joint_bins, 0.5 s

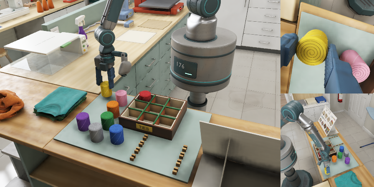R joints 20 47 108 0 26 -39, 522 -178 81, 0 0 -100, -34 94 0, 51. Torso joints 355. Base. Camera 1172 685 703, -59 -60 -53, -70 72 -4

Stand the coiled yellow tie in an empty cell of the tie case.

107 88 160 129 135 113 123 128 128 128 128
